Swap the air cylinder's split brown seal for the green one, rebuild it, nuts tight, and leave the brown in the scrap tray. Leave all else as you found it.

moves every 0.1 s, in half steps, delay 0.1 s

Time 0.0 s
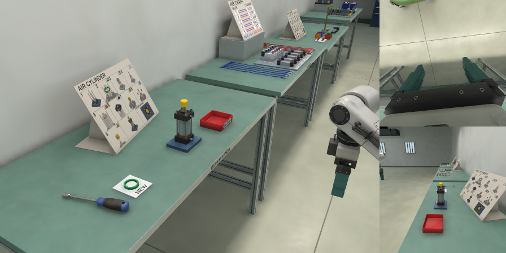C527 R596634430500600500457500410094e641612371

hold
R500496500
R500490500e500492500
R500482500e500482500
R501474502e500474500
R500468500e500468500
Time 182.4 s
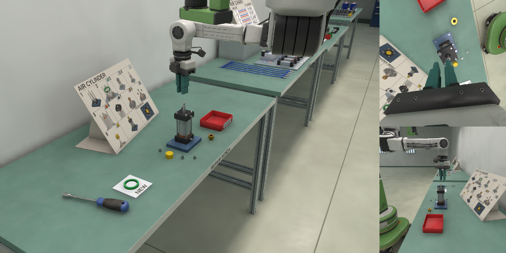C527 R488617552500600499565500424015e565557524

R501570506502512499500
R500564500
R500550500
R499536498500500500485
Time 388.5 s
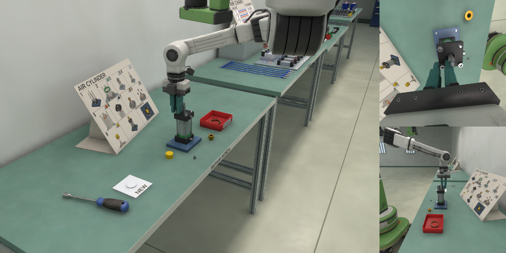C527 R482635545500600500594500465014e558549526

R500498500500388500500
R502498499500388500500
R500498500500390500500
R500500500500390500500
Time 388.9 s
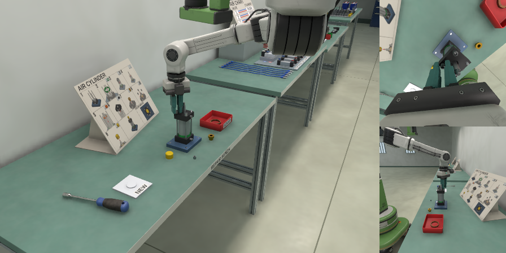C527 R482635545500600500590500544014e558549526

R500500500500388500500
R500500500500388500500
R500498500500388500500
R500500500500388500500
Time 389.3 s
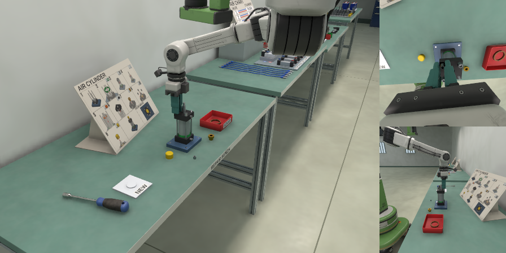C527 R482635545500600500531500595014e558548526

R502500499500388500500
R502498499500388500500
R500498500500388500500
R500500500500388500500
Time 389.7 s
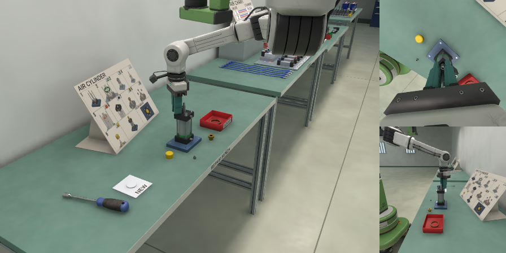C527 R483635545500600500453500588014e558547526

R500500500500388500500
R500498500500388500500
R500498500500388500500
R500500500502388499486
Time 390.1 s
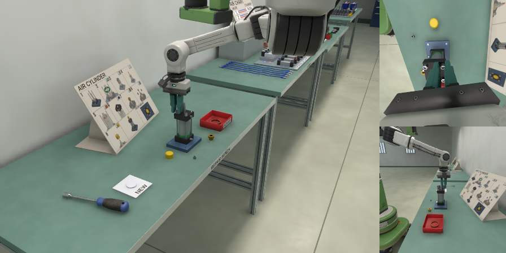C527 R482635545500600500404500527014e557546526

R500500500502390499500
R499500498500396500500e502506499
R502500499499432498500
hold
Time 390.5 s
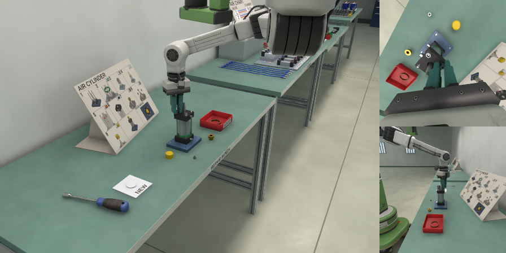C527 R482635545500600500413500451010e557546526

R500500500500496500500
hold
hold
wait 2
R500500500500544500500
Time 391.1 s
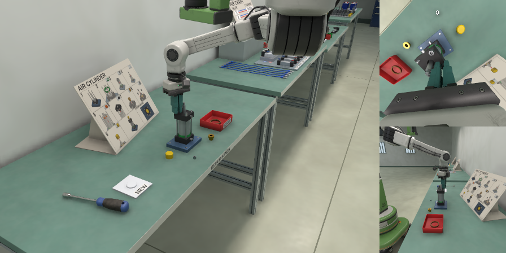C527 R482635545500600500419500441009e557546526

R500500500500590500500
R500500500500610500500
R500500500500612500500
R500500500500612500500
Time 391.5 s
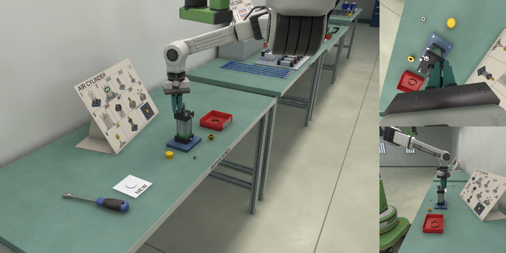C527 R482635545500600500401500488009e557546526

R500500500500612500500
R500500500501612502500
R500500500501612502500
R500500500500612500500
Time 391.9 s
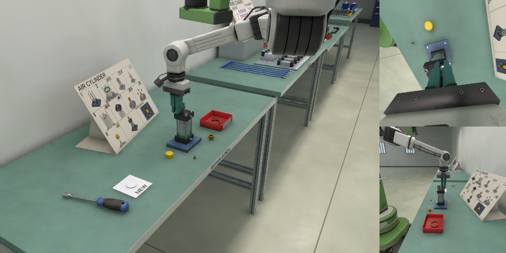C527 R482635545500600500423500563009e557547526

R500500500500612500500e502508499
R500500500500612500500
R500500500500612500500
R500500500500610500500
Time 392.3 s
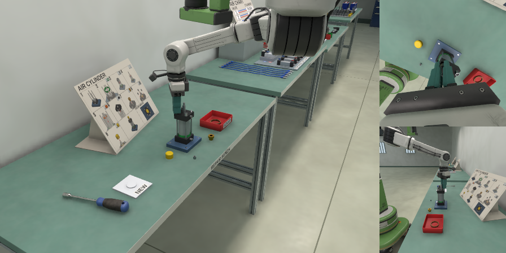C527 R482635545500600500502500600009e558548526

R500500500500610500500
R500500500500612500500
R500500500500612500500
R502500499500612500500
